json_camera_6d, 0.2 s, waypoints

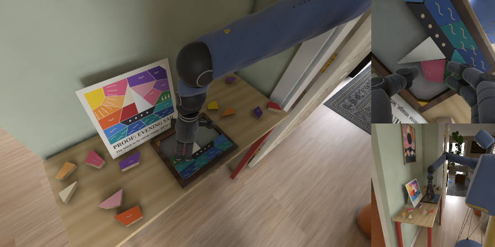R -7 84 667, -8 59 80, -6 80 -59, 50, tips 0 -37 177, 15 35 178, -15 36 178. Base. Camera 629, 7 -60 -80
{"arm": {"position": [-0.007, 0.084, 0.667], "rotation": [0.995, 0.091, 0.028, -0.057, 0.802, -0.594], "gripper": 0.050, "thumb": [0.000, -0.037, 0.177], "index": [0.015, 0.035, 0.178], "middle": [-0.015, 0.036, 0.178]}, "base": [0.000, 0.000, 0.000]}

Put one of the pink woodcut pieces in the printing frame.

{"arm": {"position": [-0.007, 0.081, 0.664], "rotation": [0.996, 0.082, 0.031, -0.047, 0.799, -0.600], "gripper": 0.054, "thumb": [0.000, -0.039, 0.177], "index": [0.015, 0.039, 0.178], "middle": [-0.015, 0.036, 0.178]}, "base": [0.000, 0.000, 0.000]}
